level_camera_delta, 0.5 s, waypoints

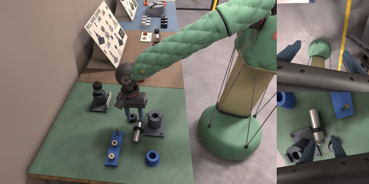R -19 614 492, 12 98 -17, -97 15 20, 41. L 678 399 404, 0 100 0, -94 0 35, 110. Camera 677, -1 69 73, 100 1 0

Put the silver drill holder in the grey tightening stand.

R511501498496503497500 L500500500500500500500
